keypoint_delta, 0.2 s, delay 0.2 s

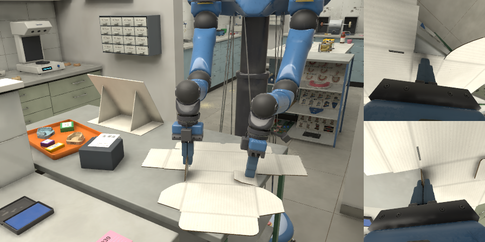R 10 470 898, -2 99 -10, 99 0 -14, 6. L 207 506 868, -15 98 -8, -13 -10 -99, 0. Base. Camera 526, -1 35 94, 100 2 0

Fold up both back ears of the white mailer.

R500500500460501505540501494 L501492498498499496499500505 B500500500
